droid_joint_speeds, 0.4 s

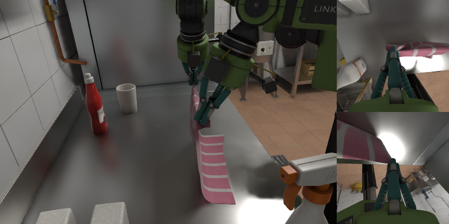R joints -6 119 6 118 -67 96 -159, 306 -417 206, -27 -20 -94, 14 -97 17, 5. L joints 105 -22 -90 47 97 -72 48, 506 -253 221, 24 -32 -91, -42 -89 20, 4. Torso joints 720. Camera 888 3 476, -65 -60 -46, -65 76 -7

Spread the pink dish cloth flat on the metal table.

[-0.19, -0.05, -0.02, -0.20, -0.13, -0.09, -0.12, 0.93, -0.18, 0.03, -0.08, 0.10, -0.22, 0.45, 0.06, 1.00, 0.000]
